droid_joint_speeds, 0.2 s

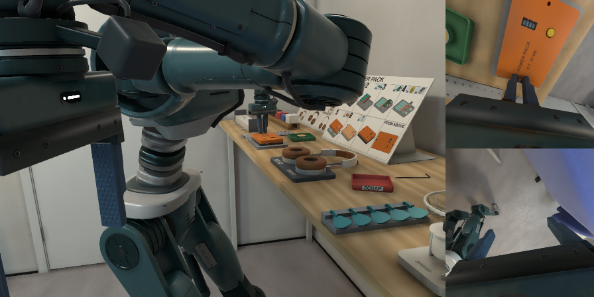R joints 88 18 73 113 85 107 48, 164 -571 1075, 0 0 -100, 0 -100 0, 110. L joints 71 119 -105 75 109 -63 -108, 80 726 895, 0 0 -100, -85 -52 0, 13. Torso joints 422. Base. Camera 340 -756 1200, -28 93 -24, 96 28 -4

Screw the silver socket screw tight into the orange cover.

[0.00, 0.00, 0.00, 0.00, 0.00, 0.00, 0.00, 0.00, 0.00, 0.00, 0.00, 0.00, 0.00, 0.00, 0.00, 0.92, 0.000, 0.000, 0.000, 0.00]
